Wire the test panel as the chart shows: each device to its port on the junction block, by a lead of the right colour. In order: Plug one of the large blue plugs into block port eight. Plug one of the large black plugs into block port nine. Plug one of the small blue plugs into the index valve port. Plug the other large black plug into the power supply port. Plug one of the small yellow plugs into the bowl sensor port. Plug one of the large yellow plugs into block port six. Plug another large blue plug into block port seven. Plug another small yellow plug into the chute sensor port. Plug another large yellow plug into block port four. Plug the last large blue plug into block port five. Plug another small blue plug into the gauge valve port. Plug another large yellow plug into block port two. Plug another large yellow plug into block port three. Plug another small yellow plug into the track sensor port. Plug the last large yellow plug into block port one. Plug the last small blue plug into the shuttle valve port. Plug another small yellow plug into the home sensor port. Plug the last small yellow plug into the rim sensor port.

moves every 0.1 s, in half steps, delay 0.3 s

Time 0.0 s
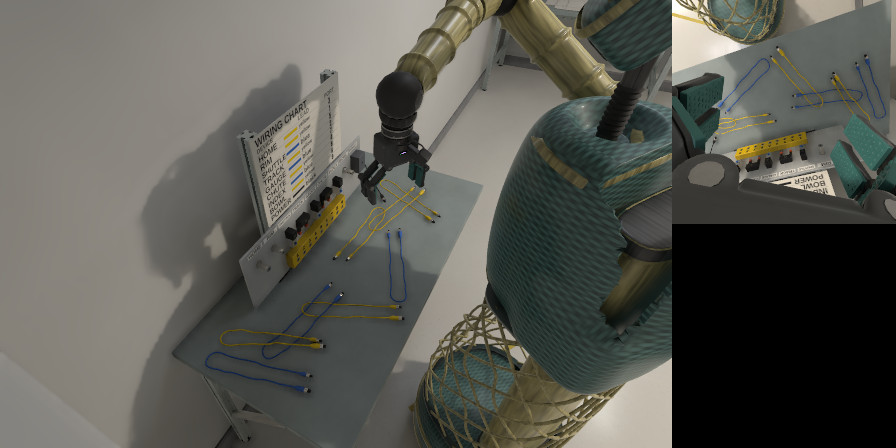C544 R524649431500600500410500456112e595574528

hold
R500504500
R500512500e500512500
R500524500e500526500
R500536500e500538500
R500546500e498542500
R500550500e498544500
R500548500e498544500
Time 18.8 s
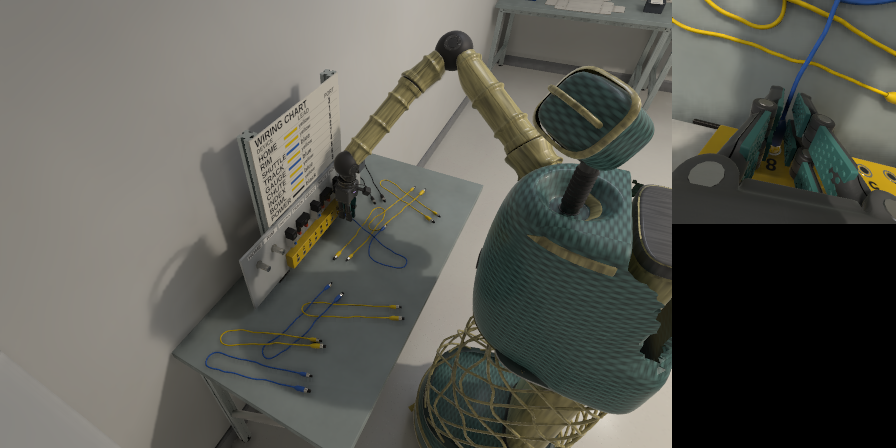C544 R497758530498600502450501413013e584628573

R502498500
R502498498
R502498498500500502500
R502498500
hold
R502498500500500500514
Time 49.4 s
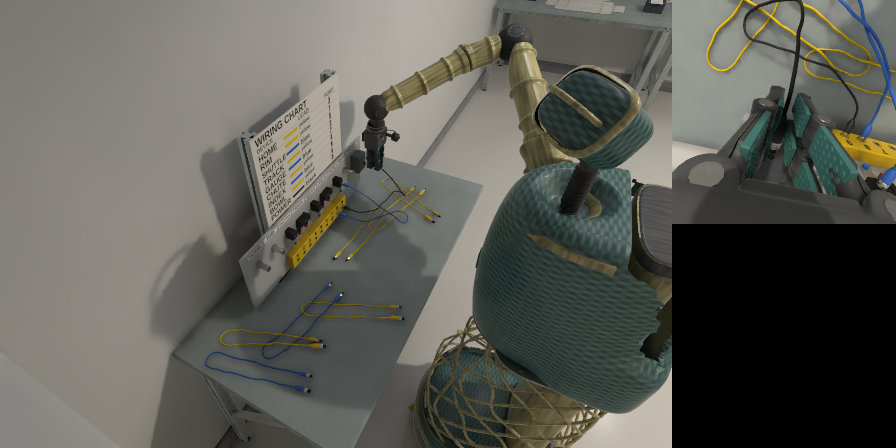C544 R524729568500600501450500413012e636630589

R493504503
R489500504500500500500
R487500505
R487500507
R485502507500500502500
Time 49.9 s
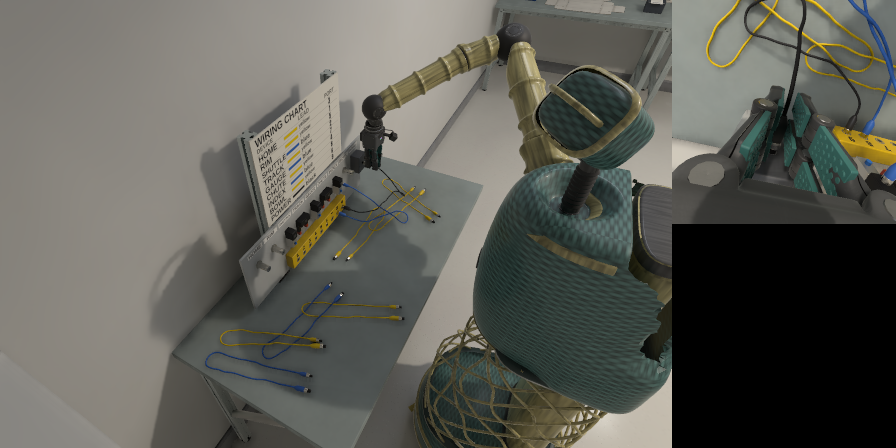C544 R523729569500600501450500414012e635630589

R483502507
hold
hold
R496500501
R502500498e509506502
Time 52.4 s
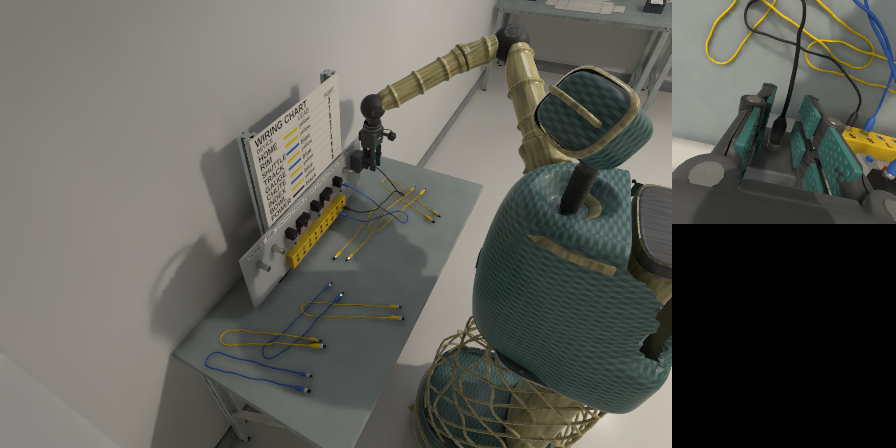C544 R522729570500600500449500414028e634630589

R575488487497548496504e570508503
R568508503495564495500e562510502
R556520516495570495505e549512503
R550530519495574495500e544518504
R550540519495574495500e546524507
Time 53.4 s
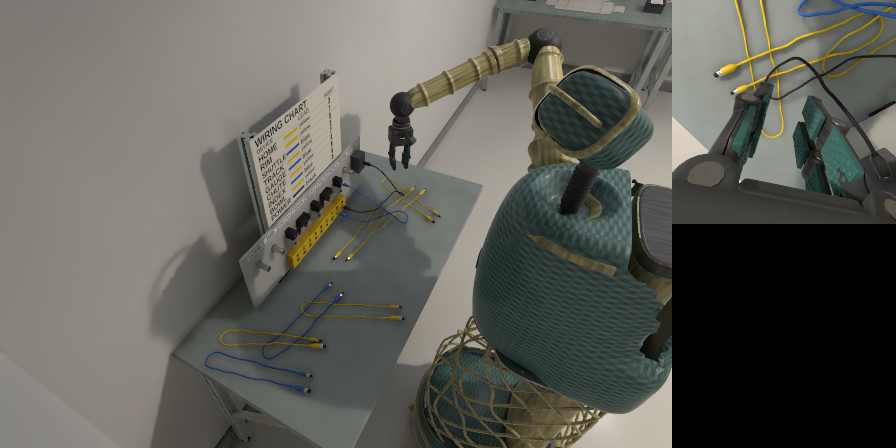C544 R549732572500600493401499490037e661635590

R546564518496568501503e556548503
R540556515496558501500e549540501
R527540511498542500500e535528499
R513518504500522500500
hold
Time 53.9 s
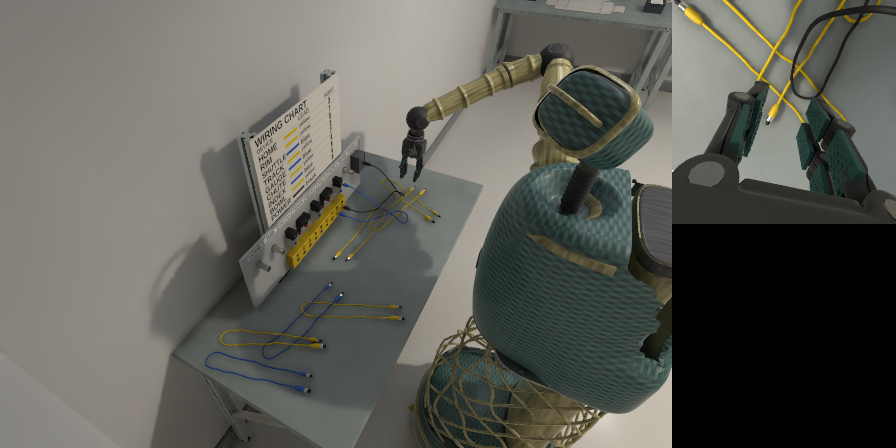C544 R562751578494599490415500552042e676648592

hold
R494530503500500500479
R493558507500502500475e476520513
R495562507e476522513
R497544505e483516509
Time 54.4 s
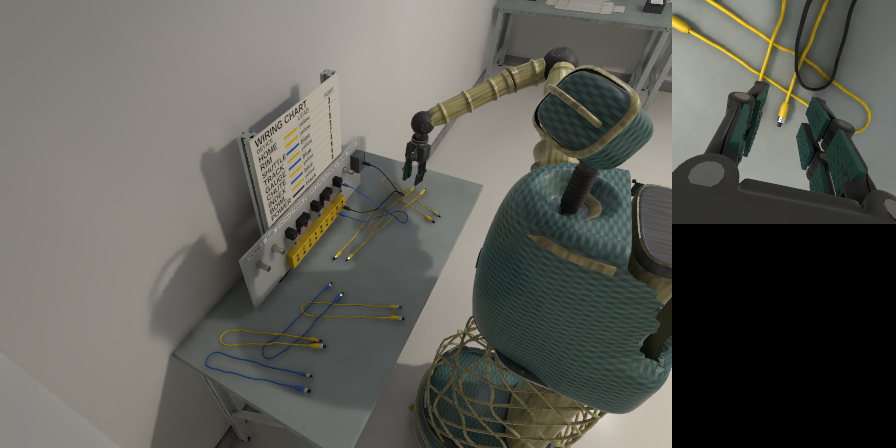C544 R565755579492599490423500564042e681652592

R500530498e489510506
R499526496e493510505
R500520498
R500514500
R500508500
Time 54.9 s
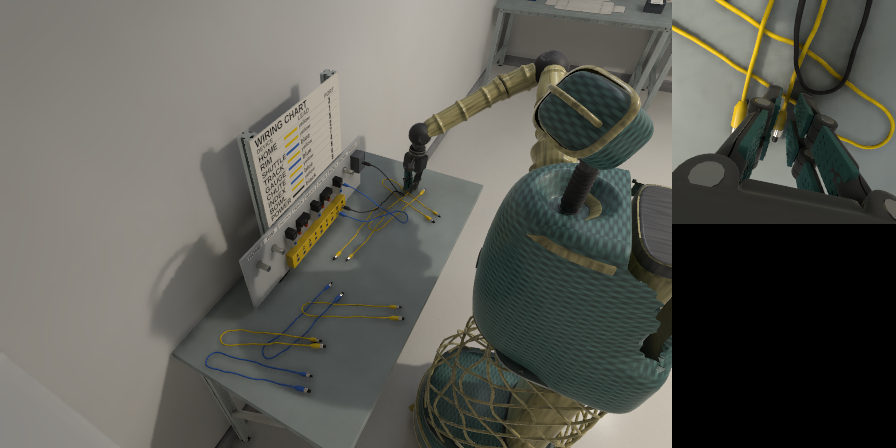C544 R564768580492599490424500565017e675656595

hold
hold
R500504500498500500492
R500504500498500500492
R502504498500500500486
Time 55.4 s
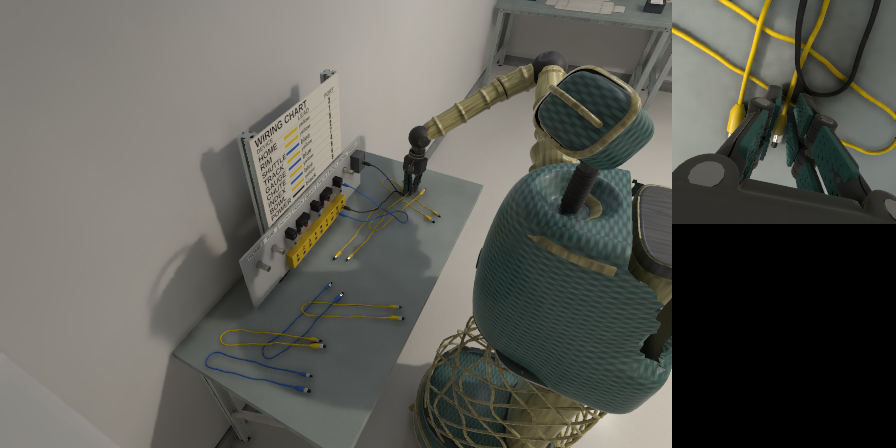C544 R564770580492599491424500565017e674656595

hold
hold
hold
hold
hold
R500472498
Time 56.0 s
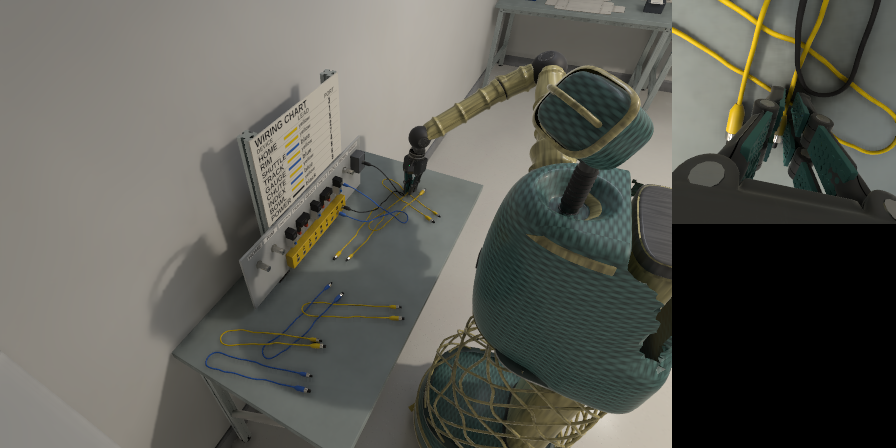C544 R564770581491599491424499565011e674656595

R501442494498498500500e524488489
R504420477500488500500e530482486
R509420453500476498500e524478487
R517448417500458498500e506478491
R523482388502440498500e489484498
R517492379502430500500e468480502
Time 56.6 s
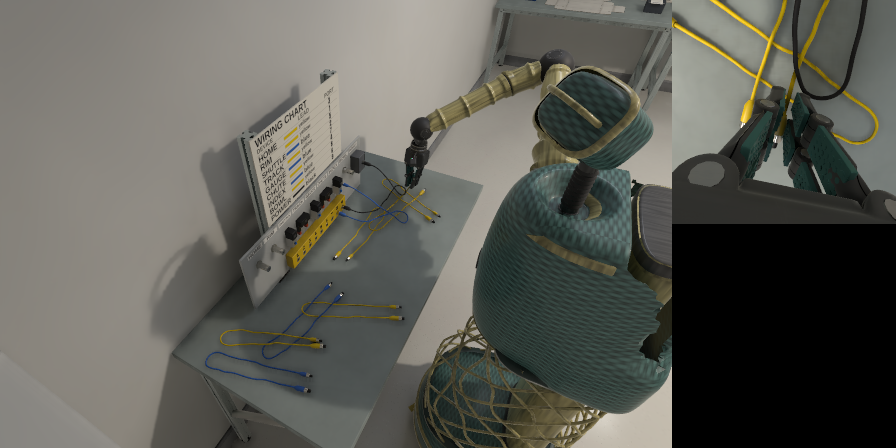C544 R564758577491599490420499560011e679654593

R503484389500426500500e450466504
R483468412498424498500e427450500
R461454434498424498500e416442496
R434434464498426500500e411438491
R414420488498428502500e411440485
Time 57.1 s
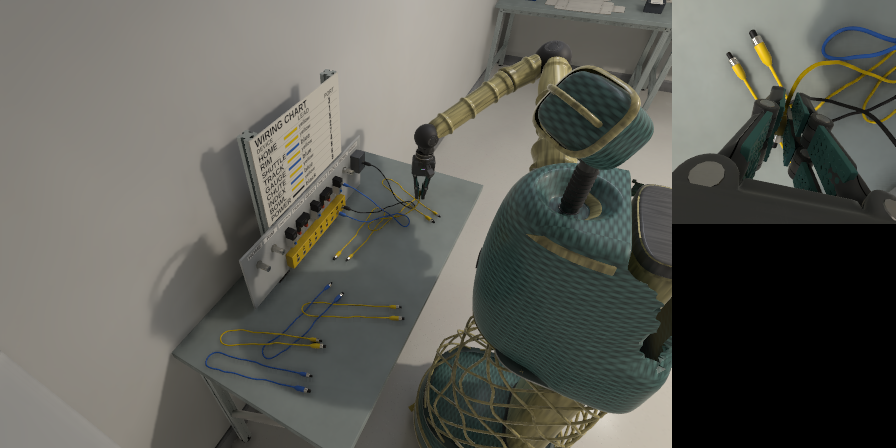C544 R567752550499599489400500506011e673647592

R403414503500428502500e411446483
R398418508500428502500e411456483
R394436510500426502500e405468484
R394460512500430502500e402480486
R401490523500452502500e408494489
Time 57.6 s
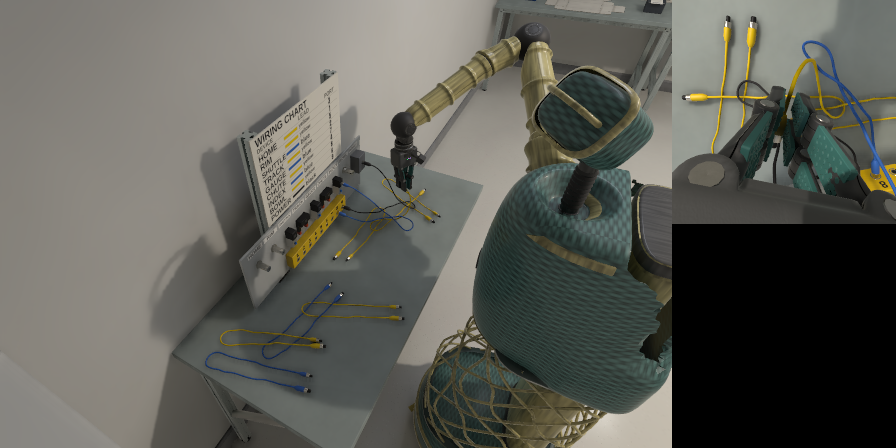C544 R547733544507599492418501442011e650630589

R409512536500478502500e421504493
R428518538e438510496
R445512533e456508496
R469506518500500502500
hold
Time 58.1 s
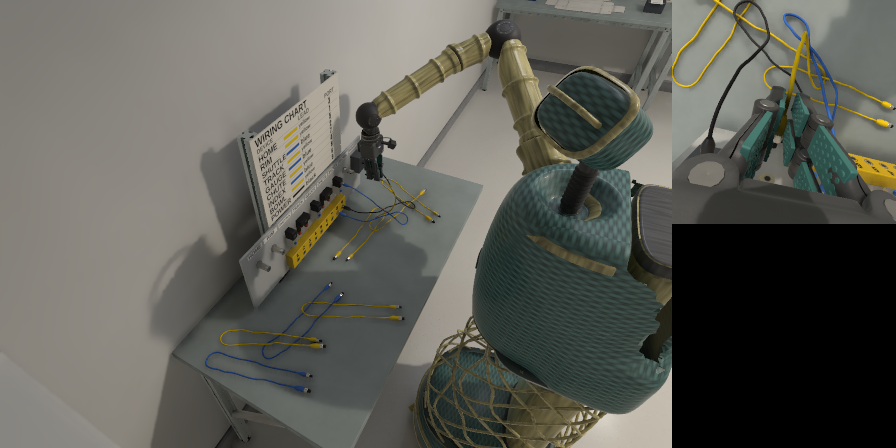C544 R521727550510599495450501413011e625626586

R498498500
hold
hold
hold
R491498498500498500500
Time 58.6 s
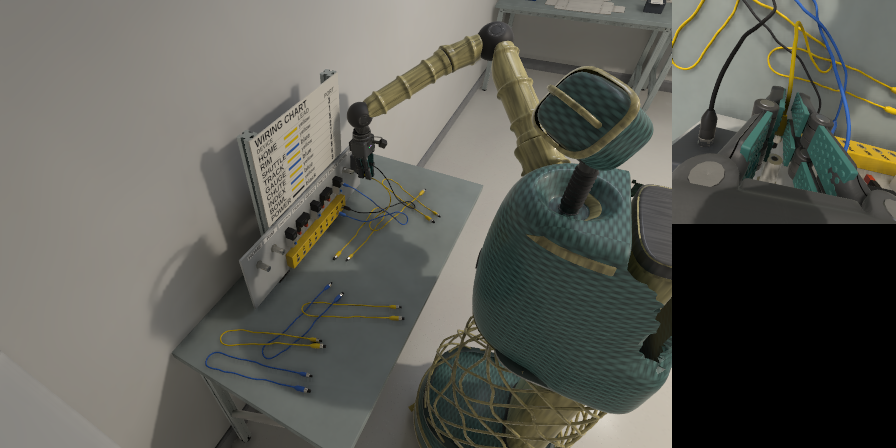C544 R516729553509599495450500413011e619627585

R483496497
R484496499500498500500
R488500502
R493504503
R493508503
R491504504
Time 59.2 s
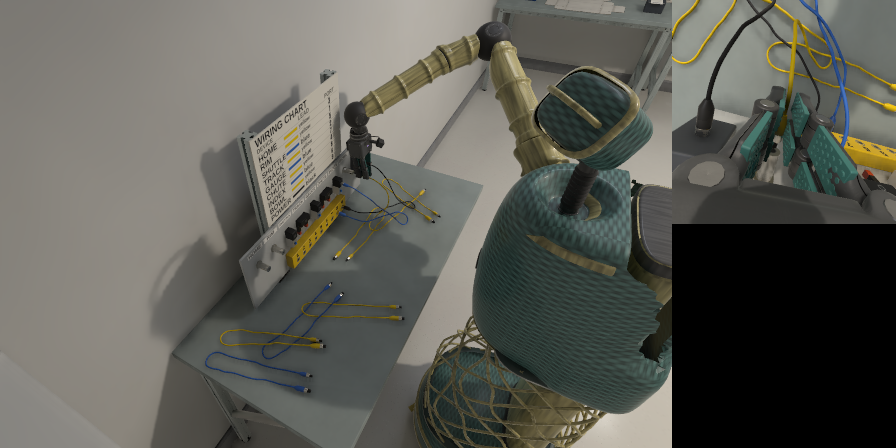C544 R513728553509599495451500413011e617627584

R491500504
R489500506
R487500507
R485500509
R483500509
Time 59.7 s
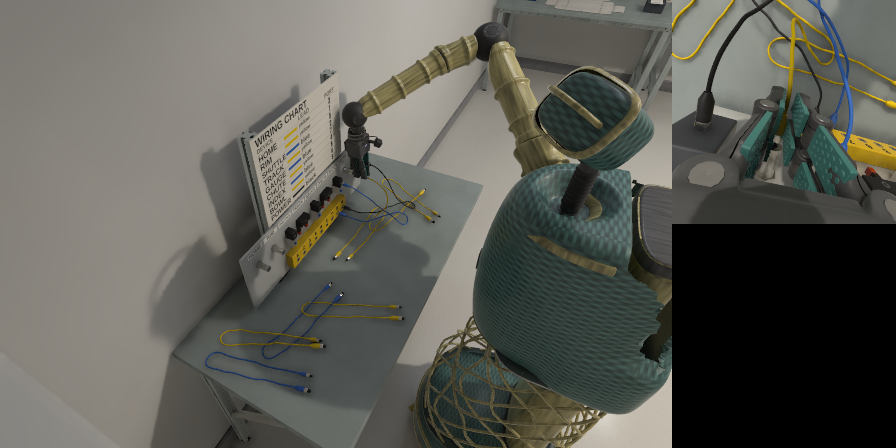C544 R511729554510599495451500413010e615627584

hold
hold
R496500501
R502498498e509502504
hold
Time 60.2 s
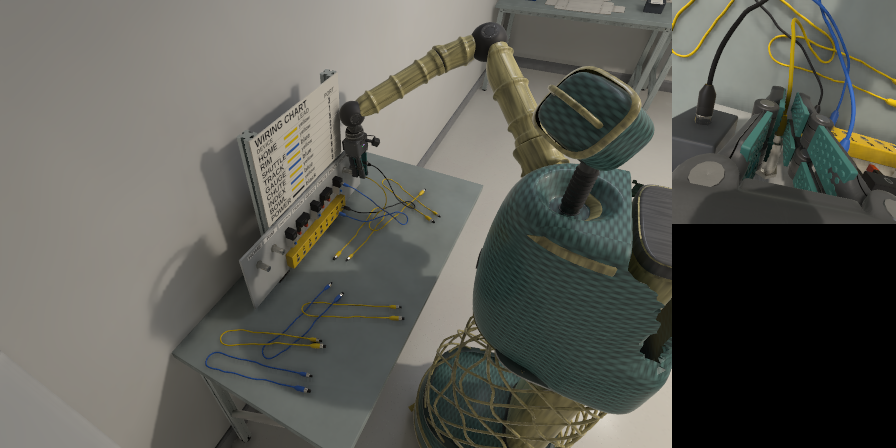C544 R510729555510599494452500413010e613627584

R502498498
hold
hold
R502498498500500500517
hold
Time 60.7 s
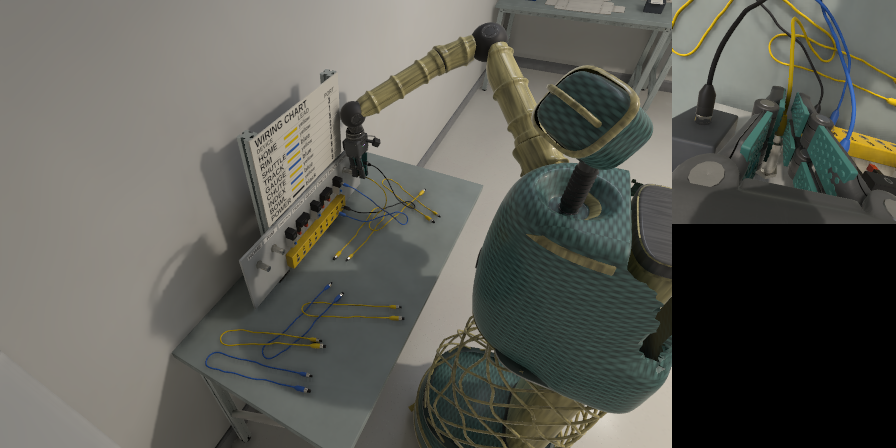C544 R510729555509599495451500413010e614627584

hold
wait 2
R500498498
R505484495
R518460488
R544452483502510500500e553482502
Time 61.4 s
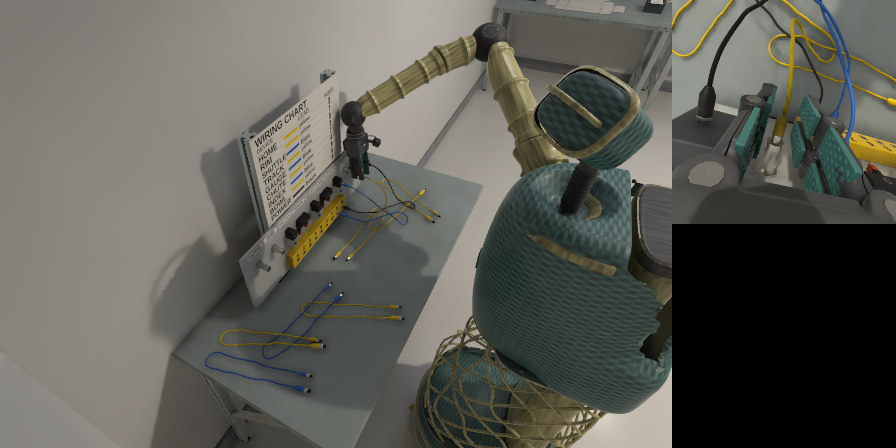C544 R510728555509599495451500413028e615627584

R576468483502530502500
R591490497500550502500
R586506514500562502500e598504512
R576514524502570500500e592510511
R572518525504572499500e587512508
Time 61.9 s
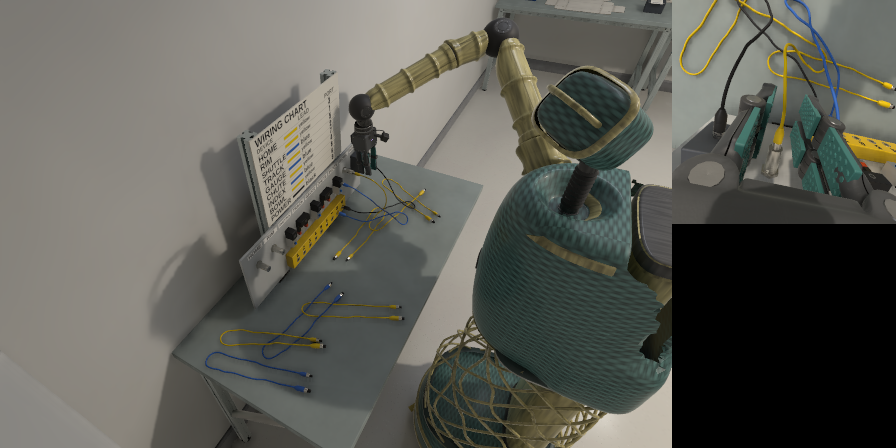C544 R519721552508600495443501418028e625624585

R572520525504572499500e584514504
R572524527504570499500e582516502
R572532527504570499500e578518501
R572542527506572497500e574522502
R572552527506572497500
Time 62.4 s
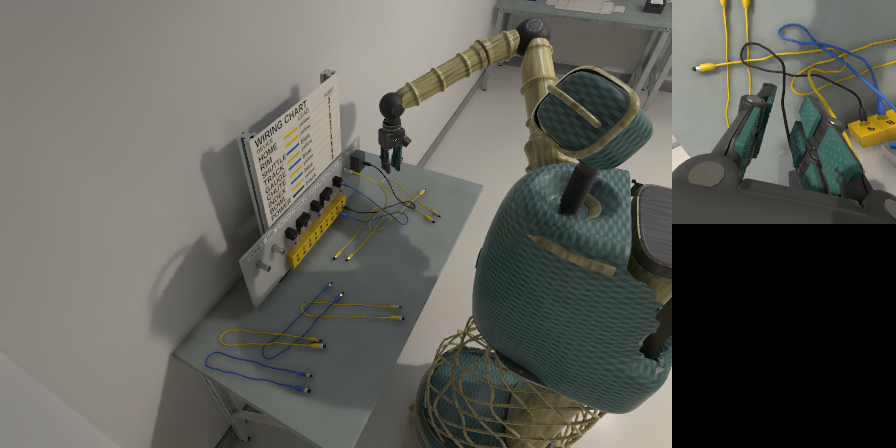C544 R541724558502600494406500467028e651627587

R570562527506570497500e561526500
R570570527506568497504e553526500
R568580525504566497500e540522498
R553578520504552497513e521520502
R529566511504530497500e500518508
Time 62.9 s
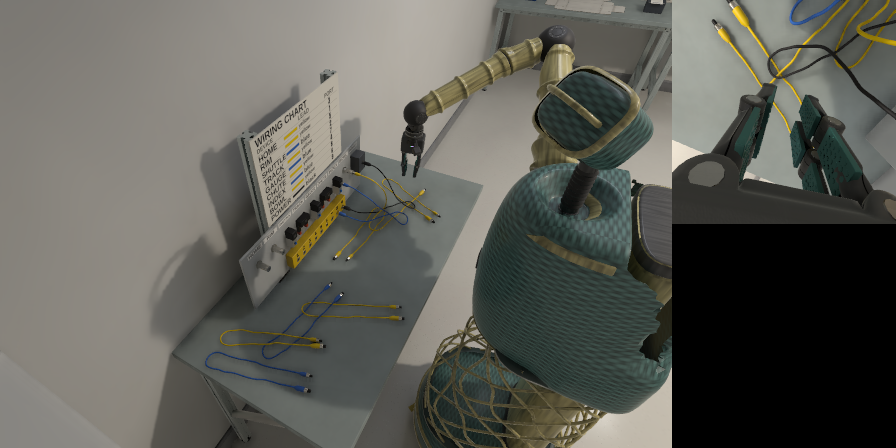C544 R560736566499600498405500532028e671634587

R511544504502512498500
R504520499
hold
hold
hold
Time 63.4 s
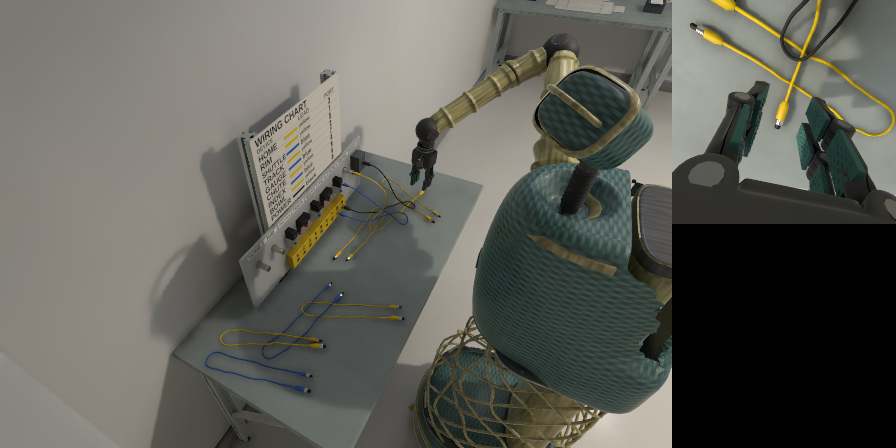C544 R571754570500600500425500566042e676640589

R502530510504500497481
R504556520505500495478e466512515
R503558518505500495500e469520516
R502542510e480518512
R502530502e487514507
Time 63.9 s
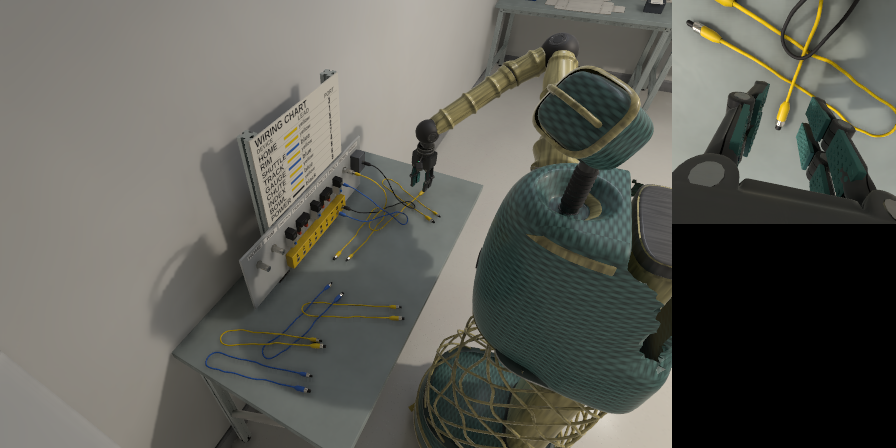C544 R572757571501600501425500566041e674639589

R502524500e491512506
R500518500e491510504
R498514500e493506503
R495510493e484504503
R489508486e478500504
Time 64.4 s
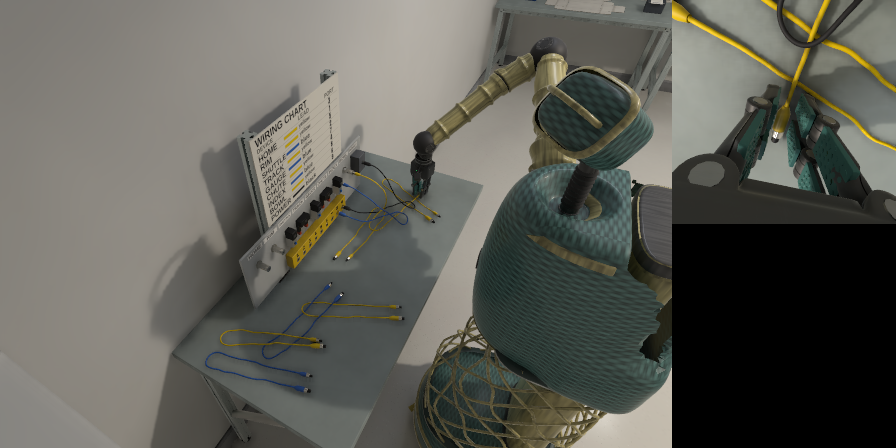C544 R573769574503600503425500566020e668644592

R491508487e480502504
R497508493e490504502
Re492504502
hold
R499508496500500498480
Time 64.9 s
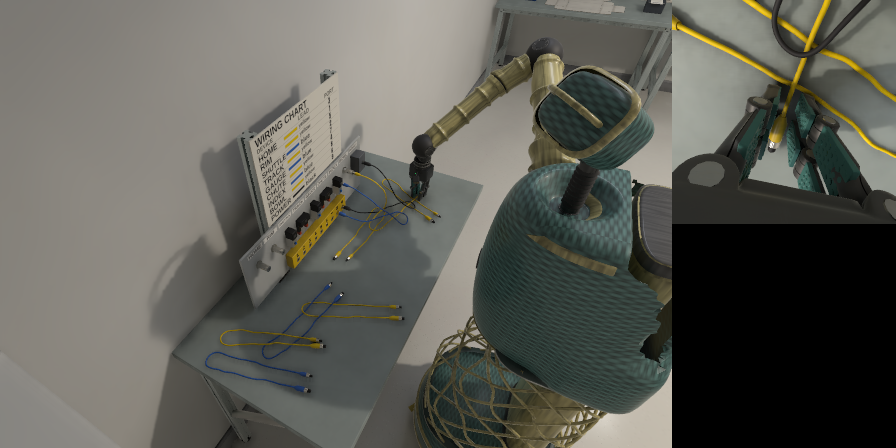C544 R571770572502600504425499566020e666644593

hold
hold
R502506498
hold
hold
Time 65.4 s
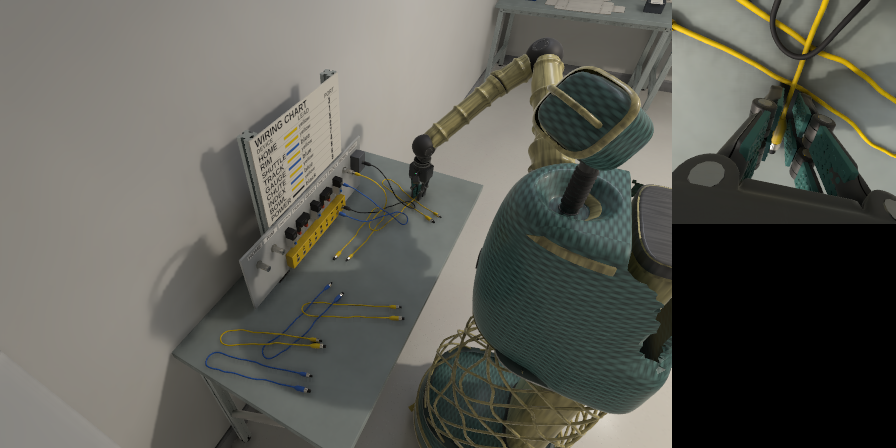C544 R571770572502600504425499566013e666644593

R502476498
R501444496e520476486
R499414494500498498500e531466480
R495402487e530460476
R485398464500496498500e512450475
R475408436500492498500e485444476
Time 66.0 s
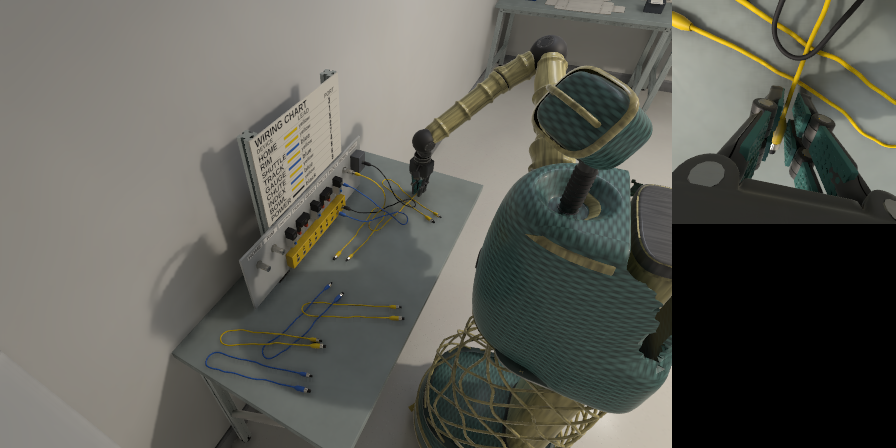C544 R571763572502600503425500566013e668642591

R468448406500488498500e444444484
R459492386500486500500e405450492
R456520378500486500500e377456495
R456530378498486500500e364462490
R458530378496484501500e358466481
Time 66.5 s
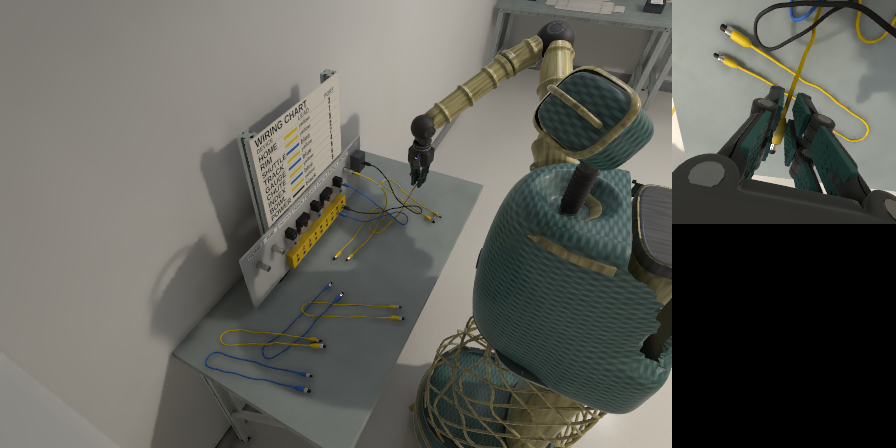C544 R565743556503600504420500561013e667628586

R454526377496482503500e352472472
R446516378496476503500e352476463
R437502388496466503500e367480456
R427470416496450501500e409484463
R420440446498436500500e455490478
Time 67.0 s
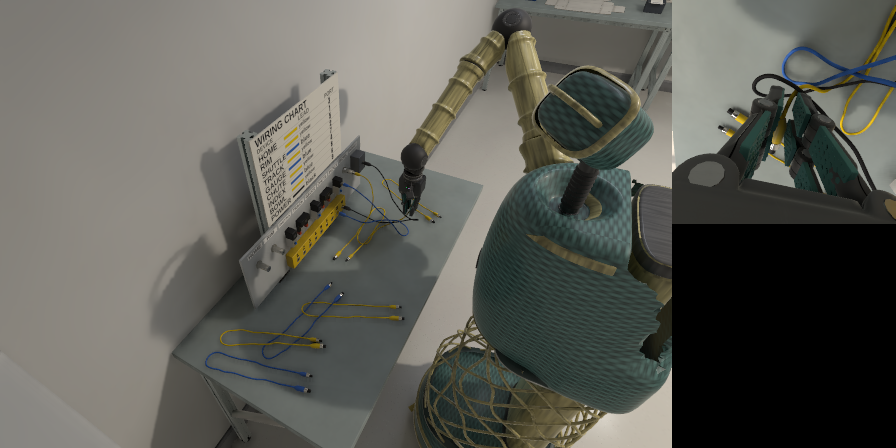C544 R553750524503600505412500548013e628617580

R417424473498428500500e484498493
R418424489498426502500e496506503
R418442498498426502500e487514507
R418472500498426500500e467524506
R418518500498426500500e442540505
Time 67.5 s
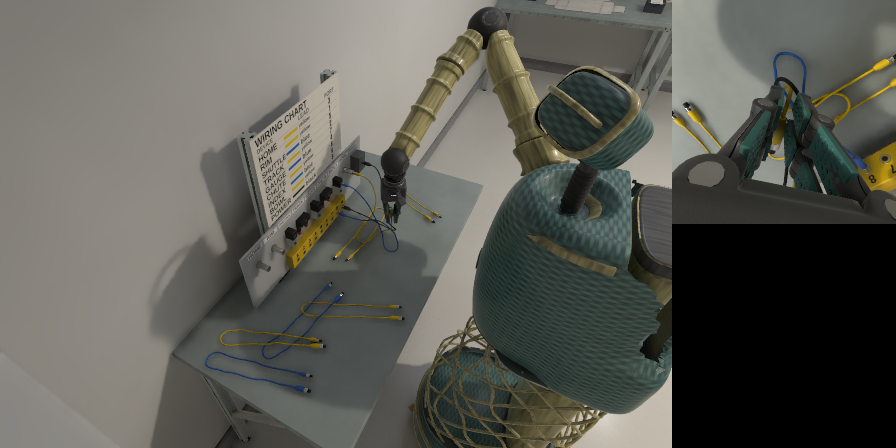C544 R533738508500600505400501496013e607612572

R420556499500426502500e425554504
R422584499500428502500e415566504
R425592500498434502500e417570502
R430584507498452502500e431564501
R438566516501470504500e449552500
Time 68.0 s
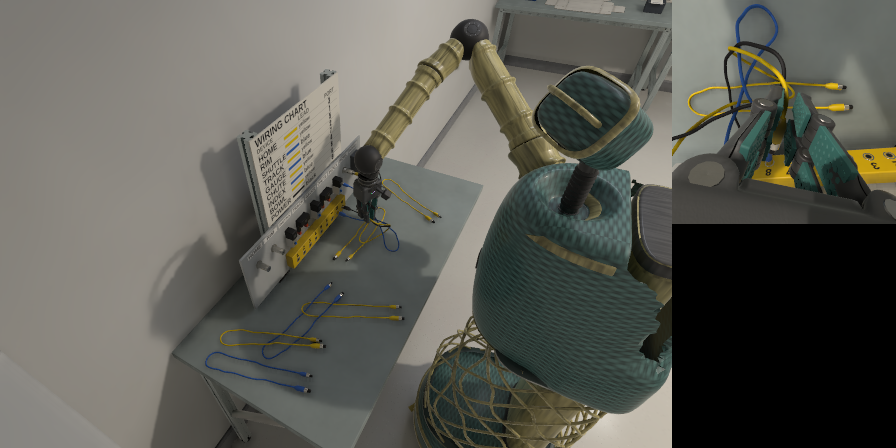C544 R512740508498600504425501434013e595620573

R447542522501484504500e467536498
R458520523e482522500
R474506515
hold
hold
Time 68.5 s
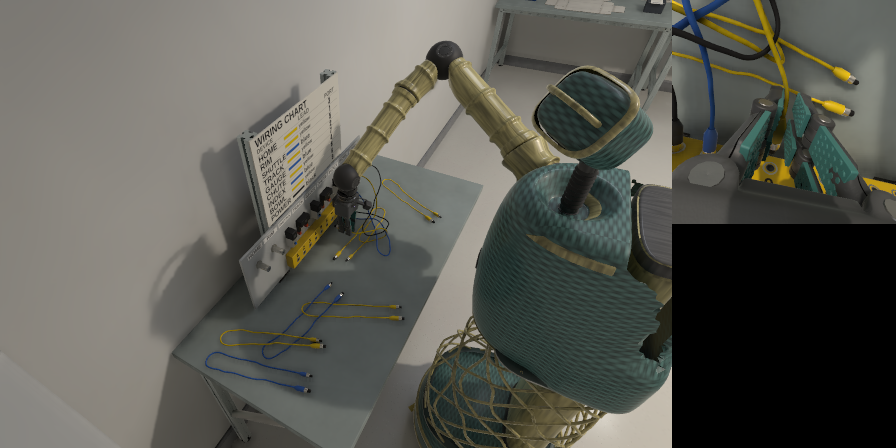C544 R495757511497600502450500413013e578635573

hold
R491498498
R483496495
R483496497
R488498502
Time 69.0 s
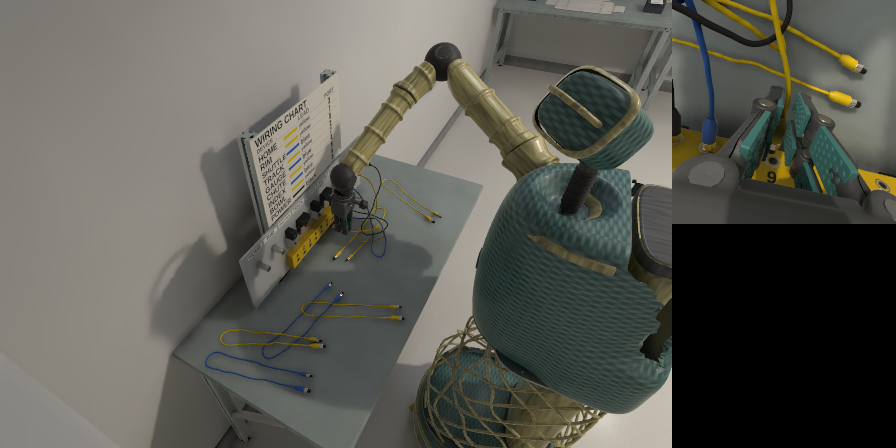C544 R493758512496600502450500413013e577637573

R493502505
R493506505
R493504503
R493498503
R489498506
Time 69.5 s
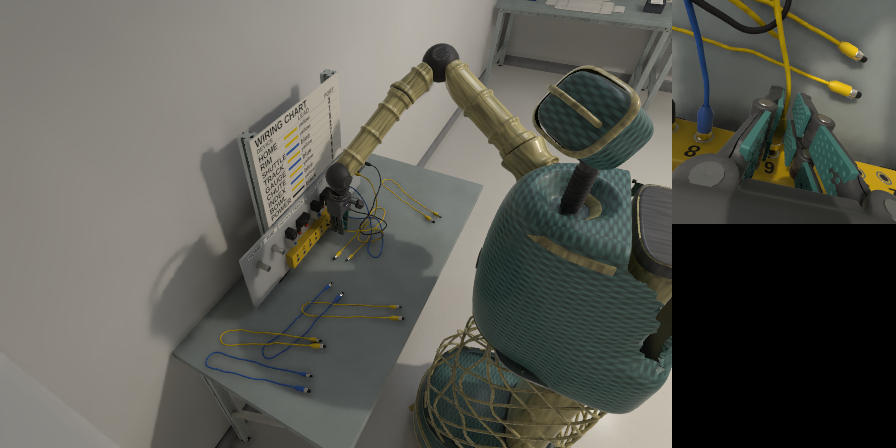C544 R490757513496600502450500413013e575637572

R487498507
R485498507
R485498507
R487500507
hold
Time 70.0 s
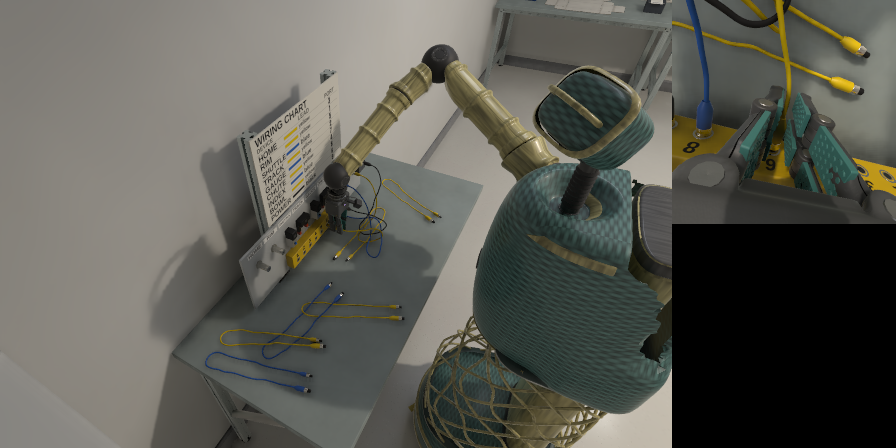C544 R488757513497600502450500413013e575638572

hold
R498498500e503504504
R502498498
hold
R502498498
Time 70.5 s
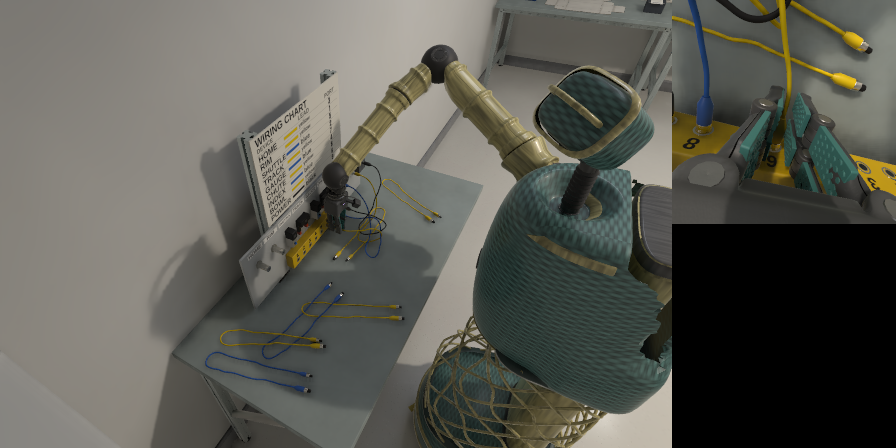C544 R487758514497600502450500413013e574638572

hold
hold
R502498498500500500514
hold
hold
hold
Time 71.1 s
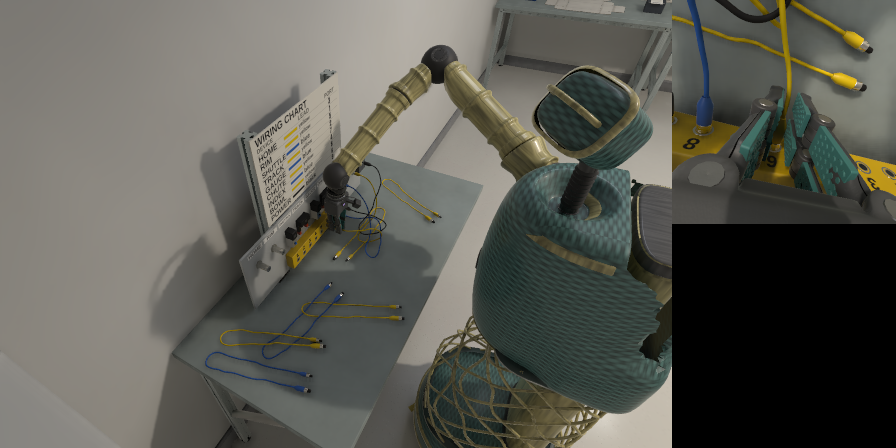C544 R487758514496600502450500413013e575638572

hold
R500498500
R507484495
R520460488
R530452464500510500503e517464491
R537466430500532500500e495460473
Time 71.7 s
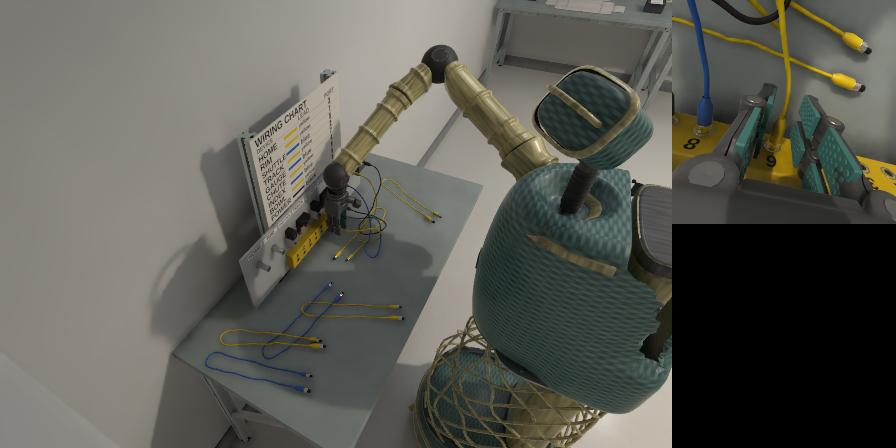C544 R488757514496600502450500413027e575638572

R526488405500552498500e464460450
R505502397499564496500e440466432
R488508398499572496504e427472420
R483510401498574498500e429474416
R481510402498574500500e435476415
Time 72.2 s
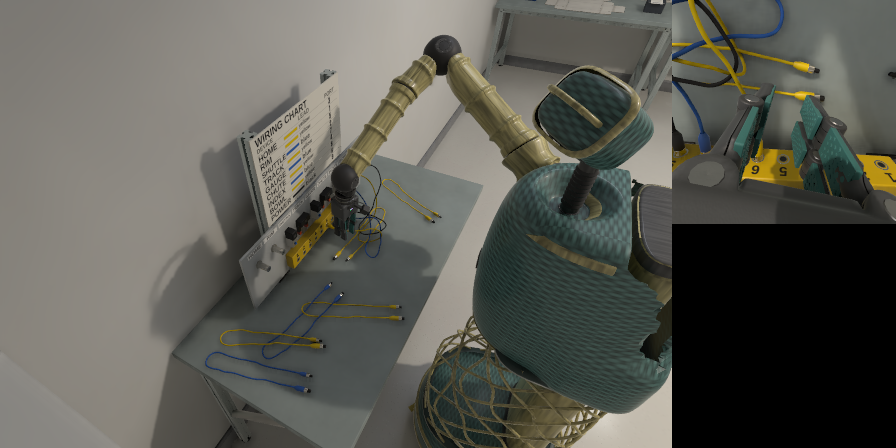C544 R495749498497600503429500430030e574629566

R483510399498572500500e438480412
R483510399498572498504e444478409
R483508399496574501500e449478406
R484508407498568500500e456482409
R487506421498558500503e464484417
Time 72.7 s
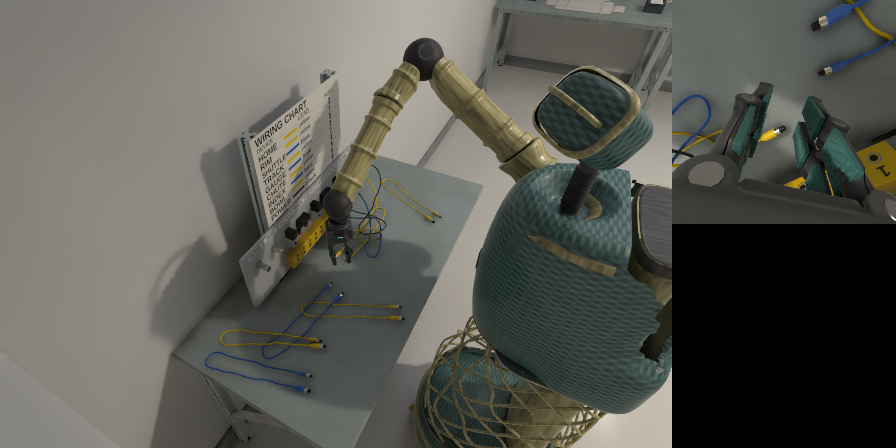C544 R490752471500600503400500491037e556622543

R486506429498552500504e474474409
R490506437498548500500e487446368
R491504441498542502500e499430337
R491500453498532502500e505442356
R494500479498516502500
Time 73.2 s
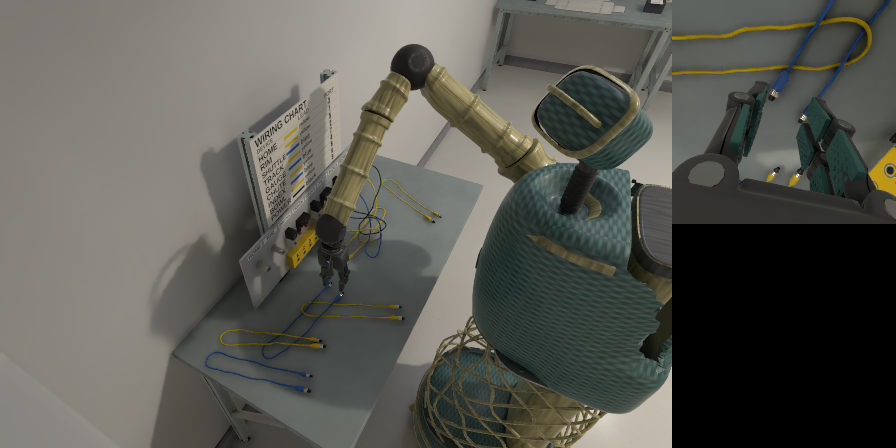C544 R486755449501600501411501546042e544616518

R498502498
R501500504500500500500
hold
R500498498500500500500
R503506507500500500492
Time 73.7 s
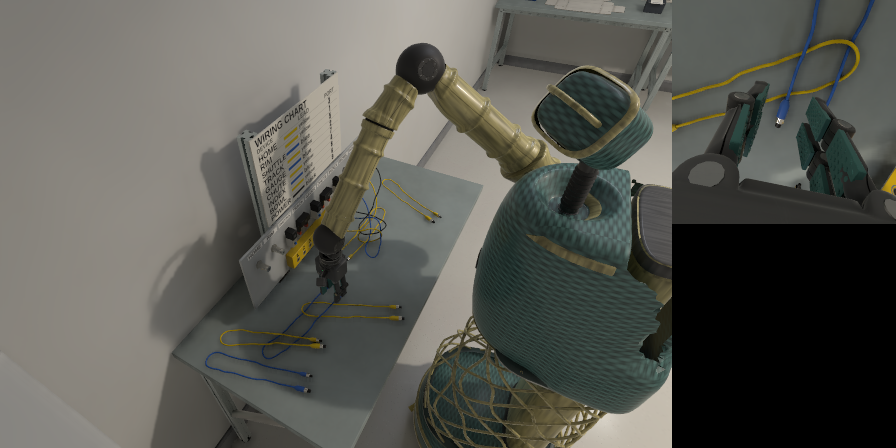C544 R485756441500600500422500562042e544605491

R513520524e501496484
R523532534502500498482e502492467
R528538541504500497500e501494463
R528542541e495502474
R518538529502502500500e489510488
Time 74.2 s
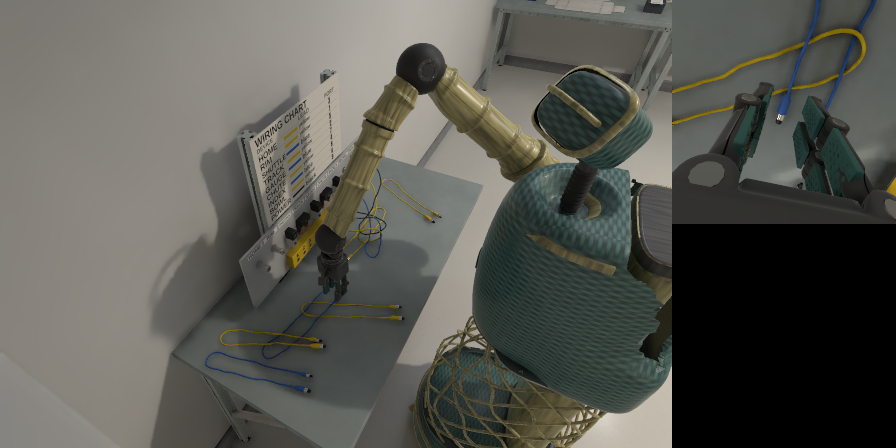C544 R487758444500600500422500562030e545605489

R509532513e486516491
R502526502
R500522500
R500518500
R497512496
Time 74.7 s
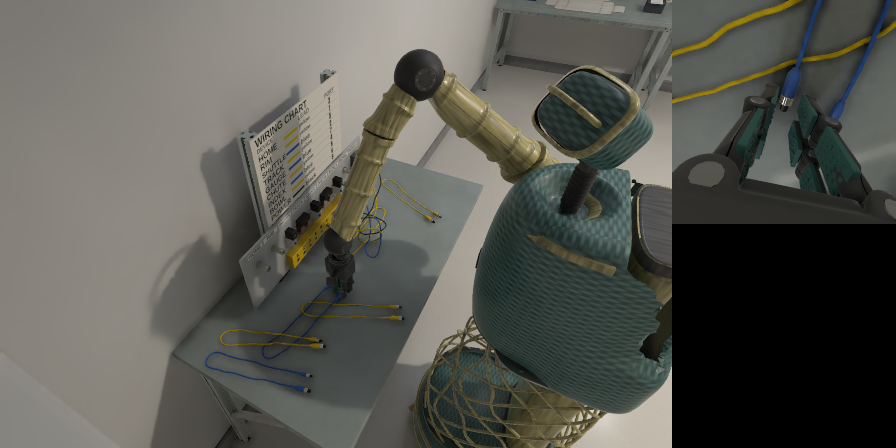C544 R492768452502600502422500563023e543606484

R489506486
R484502479
R481500475
R481500475
R481500477
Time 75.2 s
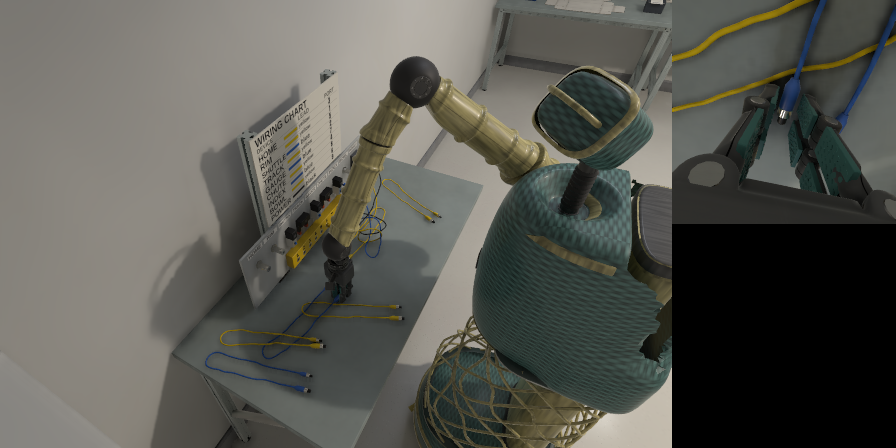C544 R490771450502600502422500563023e540609482

R481500477e491512496
R484502479
R487502484
R492504491
hold
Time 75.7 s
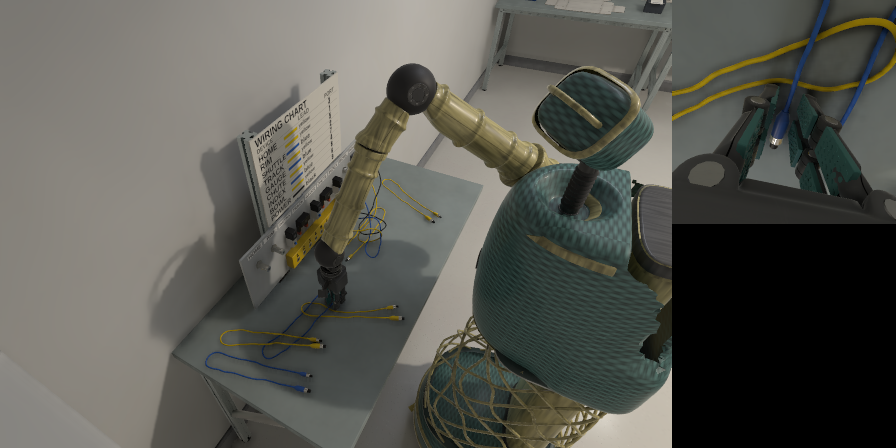C544 R485772443502600502422500563023e538612478

hold
R500502498500500500477
hold
hold
hold
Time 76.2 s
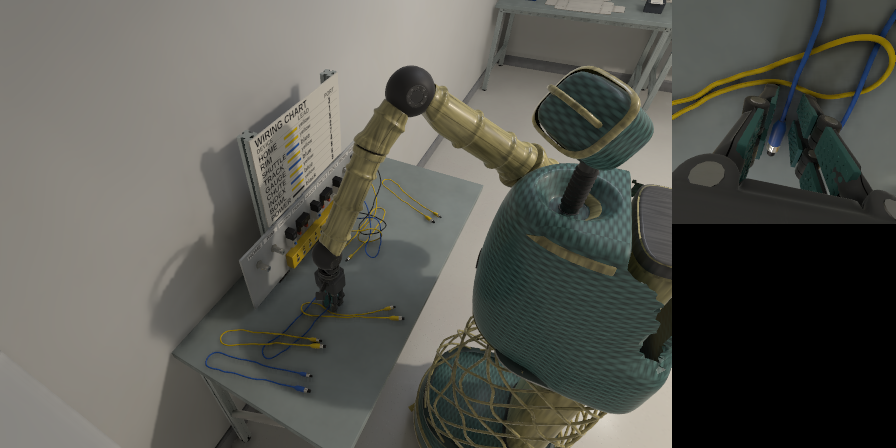C544 R484772442502600502422500563023e537613478

R502502502
hold
hold
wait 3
R500472500
R502442502
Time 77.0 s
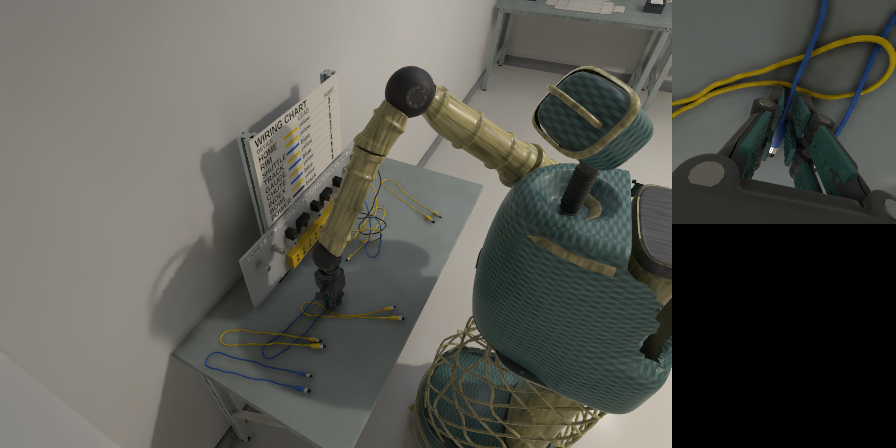C544 R484772442502600502422500563013e537613477

R514420508500498500500e543448530
R534422520500494500500
R563448539500490500500
R592478553500486498500e556444514
R606496563500484498500e552452514
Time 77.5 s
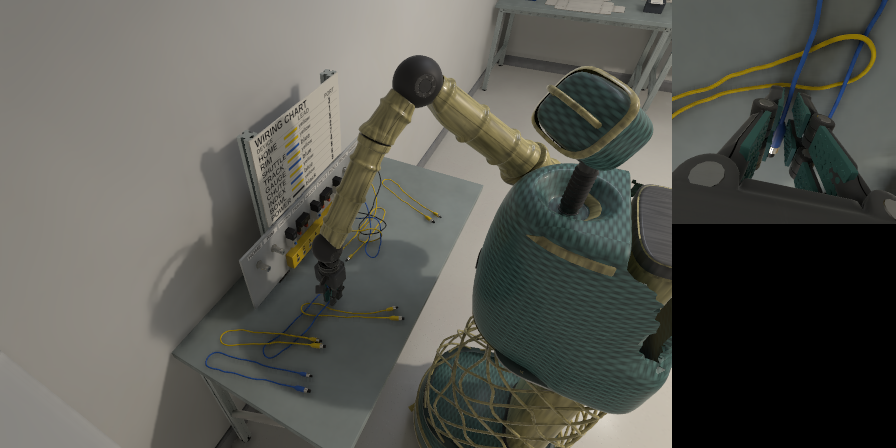C544 R485762442501600503422499562013e543606480

R608500565500484498500e549458523
R611504566500484498500e547460509
R611504566502484498500e547462501
R608500565502482500500e545468512
R605498569502478500500e545470524
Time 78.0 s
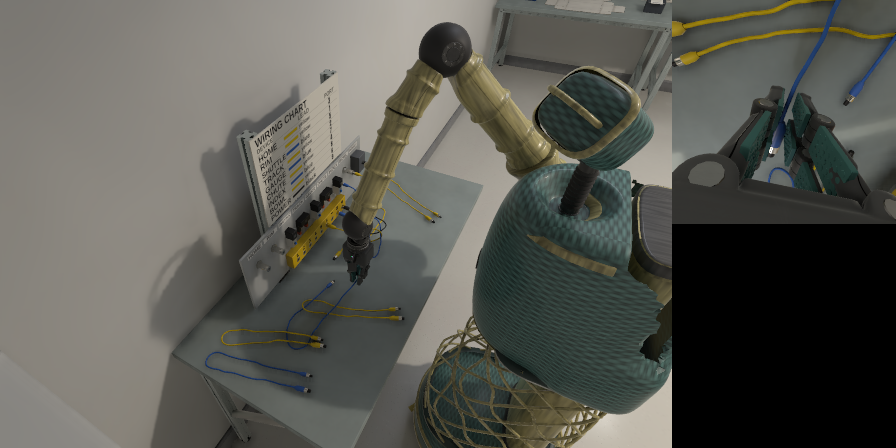C544 R508755456501600502415500552013e557591486

R595488581502468498500
R576478587502456498500
R529458586502444500500e574476596
R481444579502434500500e578484607
R446438570502430498500e573502624
